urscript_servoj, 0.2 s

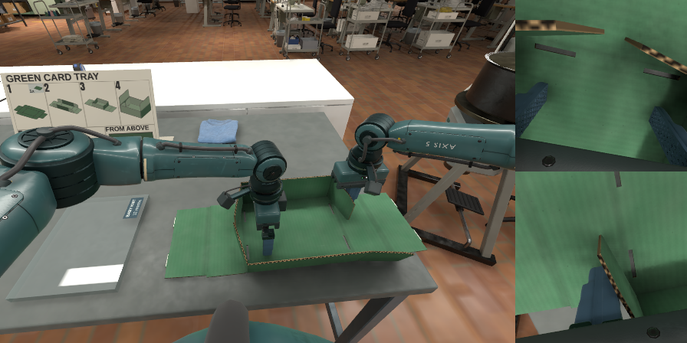R joints 91 52 -106 94 -91 75 -138, 485 -282 36, 0 0 -100, -1 100 0, 0. L joints 86 2 -104 80 88 -75 -12, 439 -56 15, 0 0 -100, 100 1 0, 110. Torso joints 372. Base. Head -6 41. Camera 112 -8 488, 75 -7 -66, -10 -100 0
servoj([1.5809, 0.9018, -1.8482, 1.6364, -1.5875, 1.3018, -2.4122]) # right
rq_move(255) # right
servoj([1.4989, 0.0415, -1.8178, 1.3892, 1.5445, -1.3144, -0.2043]) # left
rq_move(0) # left
set_torso([0.372])
set_base([0.000, 0.000, 0.0000])
set_head([-0.0993, 0.7205])

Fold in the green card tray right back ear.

servoj([1.5909, 0.8572, -1.8569, 1.6827, -1.5876, 1.3018, -2.3242]) # right
rq_move(254) # right
servoj([1.4923, 0.0395, -1.8236, 1.3856, 1.5389, -1.3074, -0.2037]) # left
set_torso([0.370])
